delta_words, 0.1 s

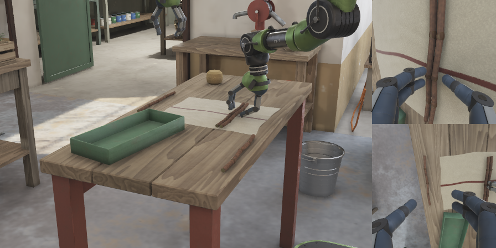R -65 245 1727, 0 100 0, 90 0 -44, 60, tips 0 -39 146, 12 38 147, -12 38 147. L 174 483 1543, -45 86 22, 78 50 -38, 27, tips 0 23 145, 12 -21 146, -12 -22 146. Base. Camera 511, 0 33 94, 100 1 0

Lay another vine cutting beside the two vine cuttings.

R right 0 close 1t500500500i500500500m500500500 L right 2 up 8 near 3 tipright 1 open 4t500503500i500497500m500498500 B500500500
